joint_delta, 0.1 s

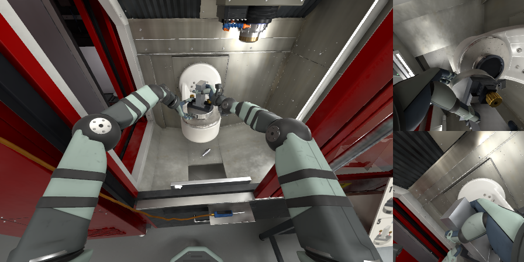R joints 110 3 17 47 -33 12 60, 772 2 1260, 27 96 -3, 96 -27 2, 39, tips 11 14 105, 16 74 107, 2 58 104, -11 66 102. L joints 111 8 51 44 26 -41 107, 738 31 1171, 60 -77 -22, 13 -17 98, 81, tips 13 10 103, 17 -91 104, 3 -90 106, -11 -90 102. Torso joints 828. Base. Head 0 43. Camera 146 0 1565, 72 0 -69, 0 -100 0

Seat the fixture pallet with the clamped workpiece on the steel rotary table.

R521499496521502507492485t505533493i501481500m501489497r500500500 L510507506517500510501492t500500500i500516504m500502500r500504501 T501 B506501500 E499500
